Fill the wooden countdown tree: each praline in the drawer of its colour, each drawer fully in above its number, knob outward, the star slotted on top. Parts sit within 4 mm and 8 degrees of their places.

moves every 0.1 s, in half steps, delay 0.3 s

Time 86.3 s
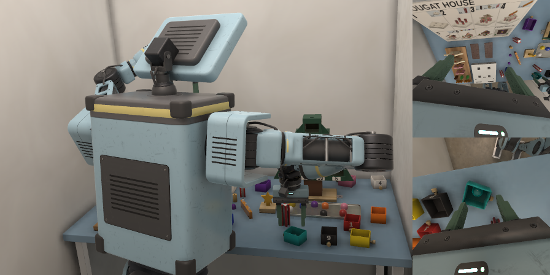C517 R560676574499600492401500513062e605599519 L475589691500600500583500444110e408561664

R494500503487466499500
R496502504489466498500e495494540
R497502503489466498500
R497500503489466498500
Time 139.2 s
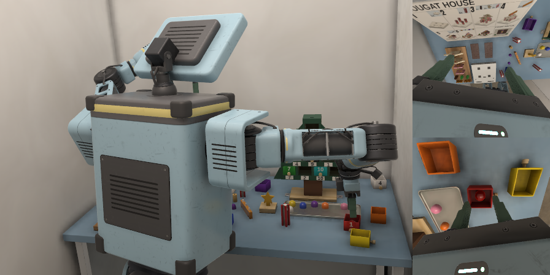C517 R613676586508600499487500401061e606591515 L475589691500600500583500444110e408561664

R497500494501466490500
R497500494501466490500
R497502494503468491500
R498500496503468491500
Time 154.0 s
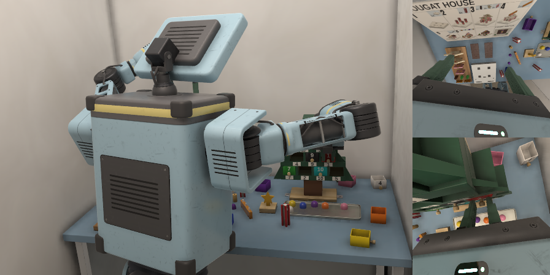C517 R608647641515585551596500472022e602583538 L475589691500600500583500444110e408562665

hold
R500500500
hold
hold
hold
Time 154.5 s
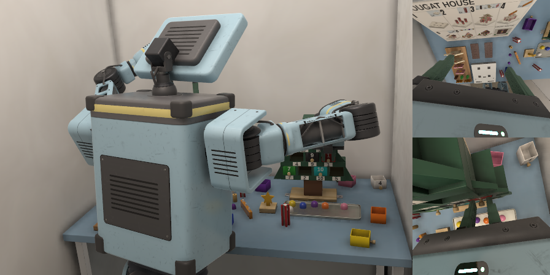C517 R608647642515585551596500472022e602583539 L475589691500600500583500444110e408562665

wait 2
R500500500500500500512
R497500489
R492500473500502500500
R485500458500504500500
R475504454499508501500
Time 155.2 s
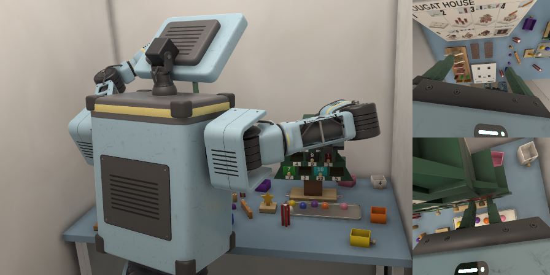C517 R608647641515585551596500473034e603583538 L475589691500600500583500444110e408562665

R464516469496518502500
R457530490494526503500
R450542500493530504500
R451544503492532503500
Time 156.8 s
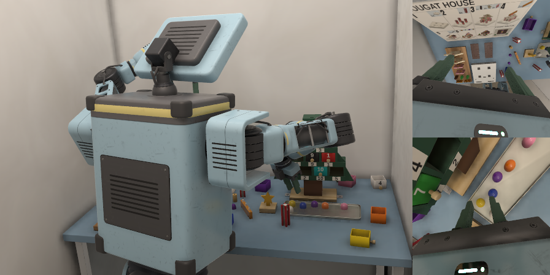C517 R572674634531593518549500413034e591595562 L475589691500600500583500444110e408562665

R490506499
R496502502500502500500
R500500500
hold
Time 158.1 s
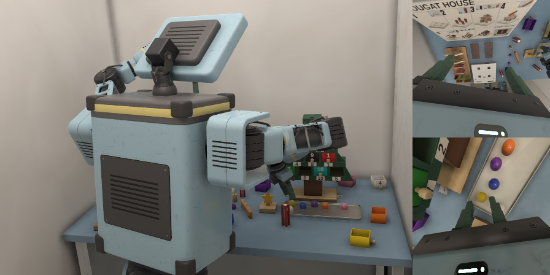C517 R570678634534593513535500407034e588599566 L475589691500600500583500444110e408562665

R506514500500506497500
R506518500
R504520501500502500500
R504522501
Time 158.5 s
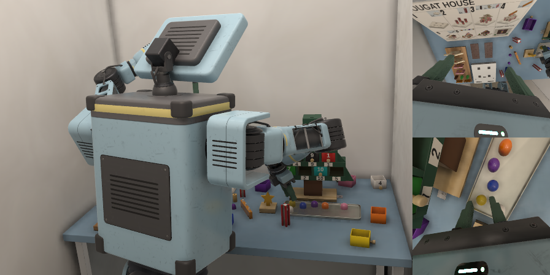C517 R571681634535593511530500405034e587600566 L475589691500600500583500444110e408562665

R504520501
R501518501
hold
R500504500
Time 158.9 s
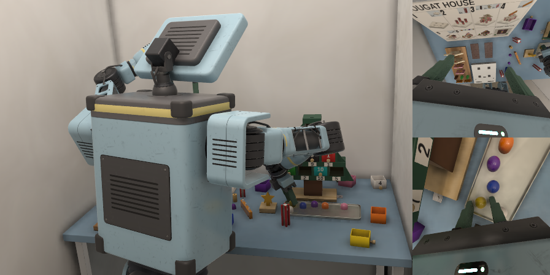C517 R572685635536593511529500404034e587603567 L475589691500600500583500444110e408562665

hold
hold
R500500500500500500497
hold
R500500500500500500497
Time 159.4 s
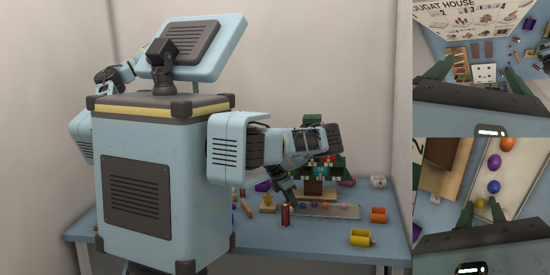C517 R572687635536593511529500404034e586604567 L475589691500600500583500444110e408562665

hold
R499500499500500500497
hold
R500500500500500500497
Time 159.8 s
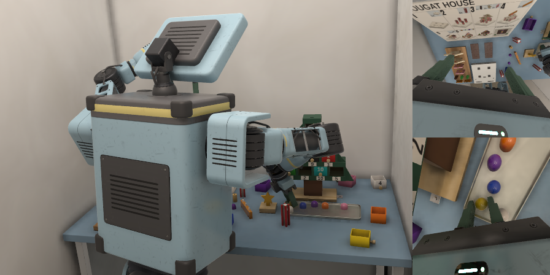C517 R573687635536593511529500404028e586604567 L475589691500600500583500444110e408562665

hold
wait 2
R500484500
R500468500
R501452501
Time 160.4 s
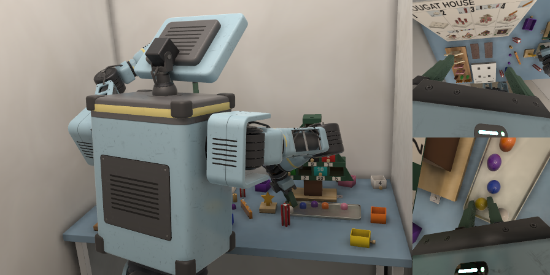C517 R572687635536593511529500404026e586604567 L475589691500600500583500444110e408562665

R505446494500498500500
R515456473499492501500
R527474448497484503500
R539488427499476504500
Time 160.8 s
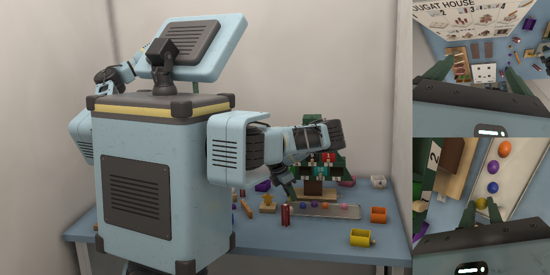C517 R573677634536593512530500405026e589598565 L475589691500600500583500444110e408562665

R546494414499472504500
R546496411497472503500
R543498414496472504500
R547500415496470504500
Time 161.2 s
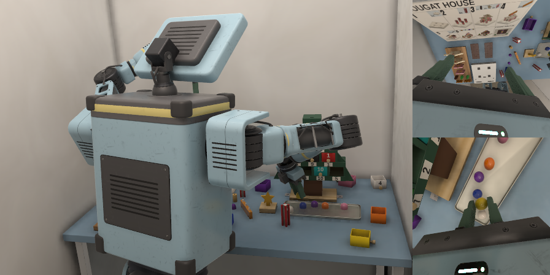C517 R580674620531594516545500411026e599594548 L475589691500600500583500444110e408562665

R550500418497470503500
R550500415497472503500e512484391
R548502414496472504500
R546504414496472504500
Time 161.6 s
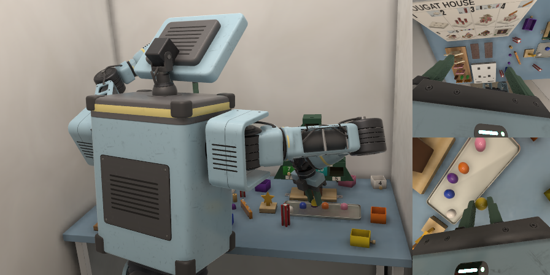C517 R590673601525595520564500423026e605591525 L475589691500600500583500444110e408562665

R544508412496472504500
R546506417496472502500
R547504418496474502500
R543502425496476502500
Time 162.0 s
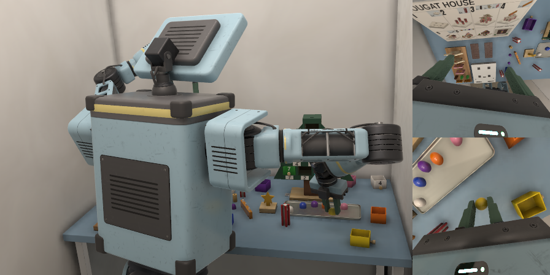C517 R600674582517596522578500438026e604590501 L475589691500600500583500444110e408562665

R538502437496478502500
R531506450496482502500
R523510461497486500500
R513516477
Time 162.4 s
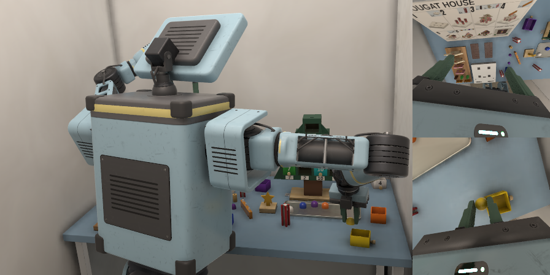C517 R609675566512597522588500453026e599590484 L475589691500600500583500444110e408561664

R507520490500496500500
hold
R500504500
hold
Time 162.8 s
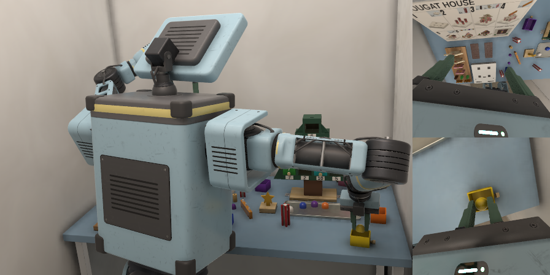C517 R612678561510597522591500459026e598590480 L475589691500600500583500444110e408561665

hold
R500508503
R500516506
R502520504
R503518503
R501518501
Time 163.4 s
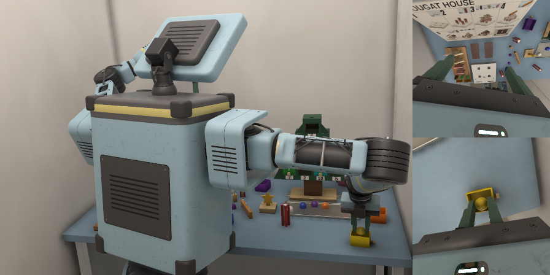C517 R612679561510597522592500460026e598591481 L475589691500600500583500444110e408561664

R500518500
R500516497
R500512500
R500508500
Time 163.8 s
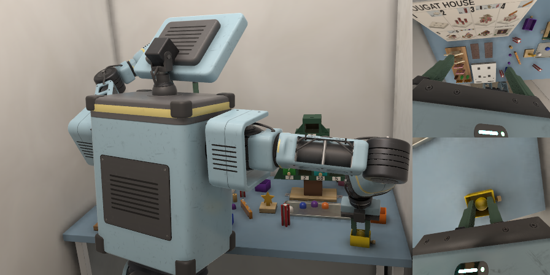C517 R612684562510597522592500460026e599591483 L475589691500600500583500444110e408561665

hold
hold
hold
R500498500499500501504
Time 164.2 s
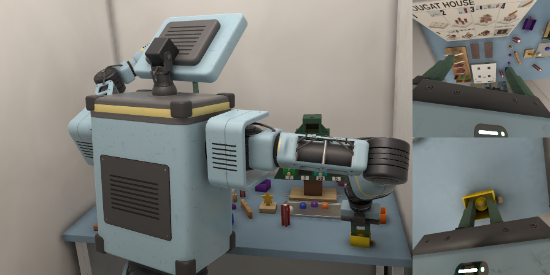C517 R612686561510597522592500460026e599592484 L475589691500600500583500444110e408561665

hold
hold
hold
hold
hold
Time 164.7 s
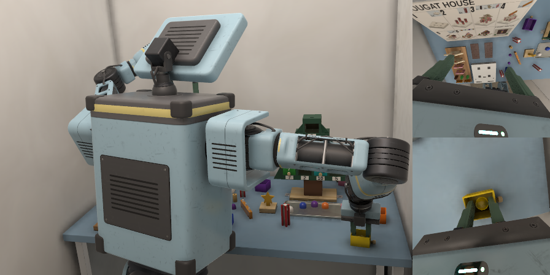C517 R612686561509597522592500460030e600592484 L475589691500600500583500444110e408561665

R500500500497504500500
R499498499496510502500
R497498500493516504500
R496498499490520505500
R497498500493526504500e508494518
R499498501496530502500
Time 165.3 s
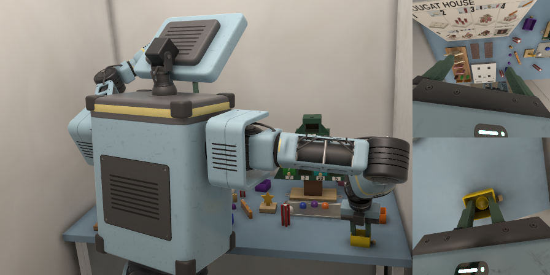C517 R612685561509598518589500454030e600592485 L475589691500600500583500444110e408561665

R499498501496532502500
R499498501497534503500
R497502503497534503500
R496502504497534503500
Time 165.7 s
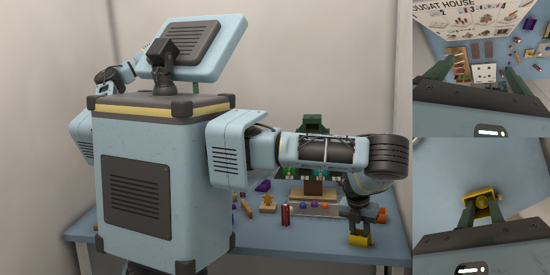C517 R612685561510599512577500436030e601591489 L475589691500600500583500444110e408562665

R497500503497534503500
R497500503497534503500
R497500503497534503500
R497500503499536504500
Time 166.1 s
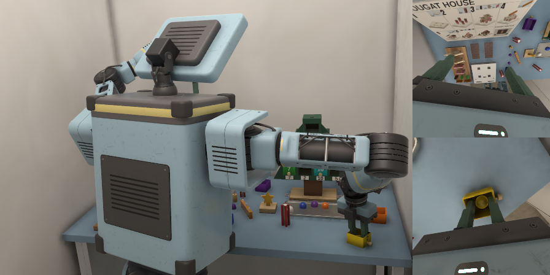C517 R611685562510599507558500418030e602591492 L475589691500600500583500444110e408562665

R497500503499536504500
R496502502499534504500
R496502502499534504500
R497500503499534504500
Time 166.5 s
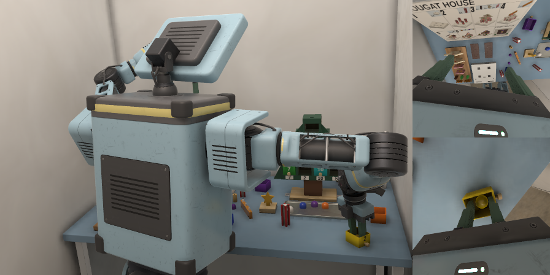C517 R610685563509600503534500406030e603592494 L475589691500600500583500444110e408562665

R497500503500534503500
R496502502500534503500
R496502502499534504500e502496510
R497500503499536504500
